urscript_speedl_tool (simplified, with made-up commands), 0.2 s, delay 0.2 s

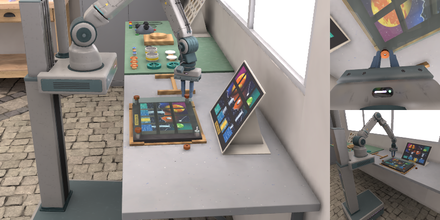R 98 763 1848, 0 100 0, -94 0 34, 23. Base. Camera 822, 0 41 91, 100 0 0

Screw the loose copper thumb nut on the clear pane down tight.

speedl(in_tool([-0.006, -0.003, 0.000, -0.04, 0.02, 2.14]), a=5)
rq_move(222)
set_base([0.000, 0.000, 0.00])
